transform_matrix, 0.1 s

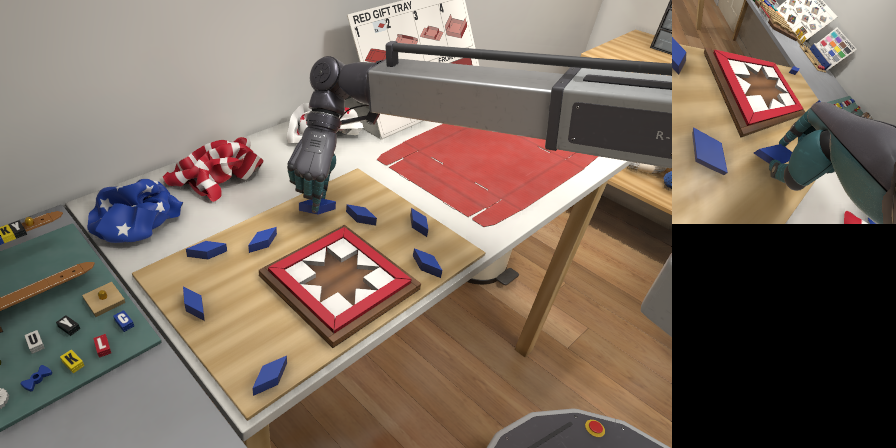R 637 402 861, -1 2 -100, -69 72 2, 7, tips 15 27 122, 15 66 123, 7 33 75, -8 29 67, -17 31 59. Base. Camera -87 800 1492, 66 -40 -64, -49 -87 4
matrix: -0.724 -0.690 -0.013 0.637 -0.690 0.724 0.018 0.402 -0.003 0.022 -1.000 0.861; gripper: 0.007; thumb: 0.015 0.027 0.122; index: 0.015 0.066 0.123; middle: 0.007 0.033 0.075; ring: -0.008 0.029 0.067; little: -0.017 0.031 0.059
base: 0.000 0.000 0.000

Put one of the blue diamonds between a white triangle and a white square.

matrix: -0.705 -0.709 -0.014 0.617 -0.709 0.705 0.016 0.403 -0.002 0.021 -1.000 0.868; gripper: 0.000; thumb: 0.015 0.035 0.120; index: 0.016 0.059 0.122; middle: 0.007 0.032 0.074; ring: -0.008 0.029 0.064
